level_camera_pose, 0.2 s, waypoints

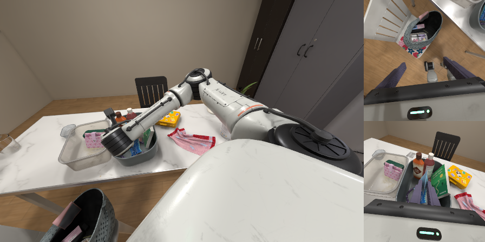R -254 396 413, -32 57 76, 92 0 39, 16. L -383 268 -14, 0 100 0, 59 0 81, 128. Camera 1311, 0 63 78, 100 0 0
R437599353468557576592500539016 L404567246500600500559500581128

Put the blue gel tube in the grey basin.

R438606351469561573592500539000
